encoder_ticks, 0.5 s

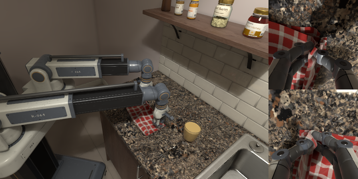R joints -26 88 266 2 -81 154, 691 148 27, 9 9 -99, -62 -77 -12, 0, tips 0 -7 146, 12 5 146, -12 4 147. L joints 13 91 120 0 -91 -147, 580 292 59, 1 0 -100, 69 72 1, 0, tips 0 5 147, 12 -7 148, -12 -6 148. Torso joints 692. Camera 646 -485 744, -14 78 -61, 98 19 2
1757,3052,266,2074,1121,3803,0,0,-7,146,12,5,146,-12,4,147,2195,3087,120,2049,1015,379,0,0,5,147,12,-7,148,-12,-6,148,692

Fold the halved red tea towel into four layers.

1757,3052,266,2074,1121,3803,0,0,27,122,12,-21,131,-12,-24,130,2195,3101,119,2049,1001,379,0,0,-10,139,12,5,142,-12,6,143,692
